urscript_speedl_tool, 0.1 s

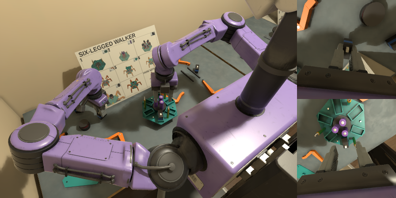R 48 577 490, 0 100 1, 100 0 4, 46. L -231 687 503, 1 100 0, -81 1 58, 19. Base. Camera 745, -1 77 64, 100 2 0

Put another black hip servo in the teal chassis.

speedl(in_tool([0.248, 0.163, 0.032, 0.01, 0.00, 0.19]), a=5) # right
rq_move(129) # right
speedl(in_tool([-0.058, -0.212, -0.160, -0.01, -0.02, 0.34]), a=5) # left
rq_move(231) # left
set_base([0.000, 0.000, 0.00])
